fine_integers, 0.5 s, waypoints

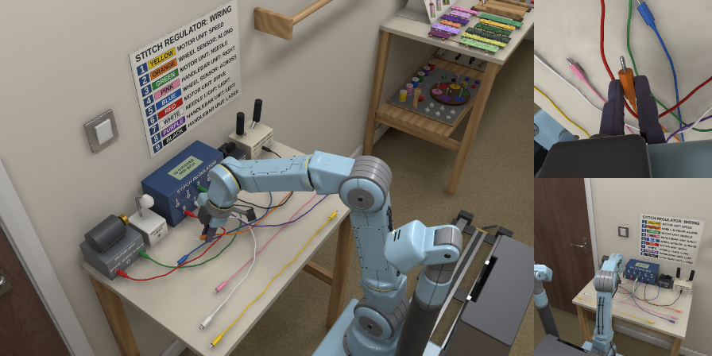R 498 160 962, 18 31 -93, 89 -46 2, 11. Base. Camera -134 749 1939, 44 -59 -67, -80 -59 -1
49766,16004,96232,-25044,-15184,-4754,1146,0,0,0

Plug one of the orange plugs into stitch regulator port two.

53109,11314,96635,-29203,-7241,-4667,50,0,7,2
